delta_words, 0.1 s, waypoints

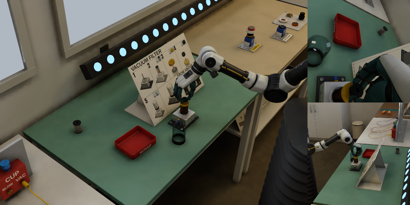R 140 1028 1328, 1 100 1, -95 1 -32, 19, tips 15 31 124, 21 66 126, 4 64 125, -13 60 122, -28 62 109. Base. Camera 1161, 0 62 78, 100 0 0

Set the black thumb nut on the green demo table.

R left 1 up 2 tipnear 1 ccw 40 close 15t500513496i499491498m500496499r500500500 B500500500
